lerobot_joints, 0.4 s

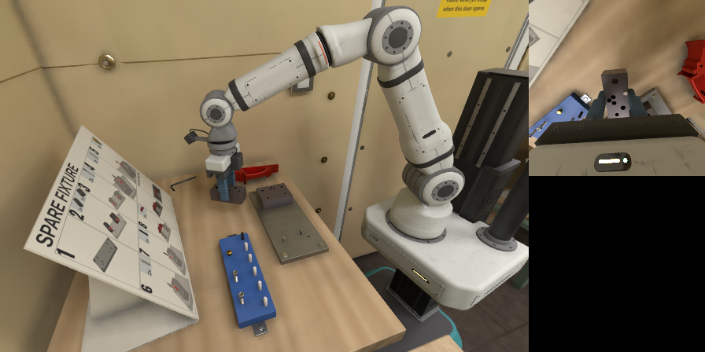R joints 25 25 92 0 63 17, 562 -229 79, 0 0 -100, -67 -74 0, 39. Torso joints 399. Camera 722 318 473, -38 -76 -53, -89 46 -2
{"j1.pos": 24.6, "j2.pos": 25.2, "j3.pos": 91.5, "j4.pos": 0.1, "j5.pos": 63.4, "j6.pos": 17.5, "grip.pos": 35, "t1.pos": 399.4}

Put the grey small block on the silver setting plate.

{"j1.pos": 16.2, "j2.pos": 15.5, "j3.pos": 104.5, "j4.pos": 0.0, "j5.pos": 60.6, "j6.pos": 16.6, "grip.pos": 25, "t1.pos": 399.4}
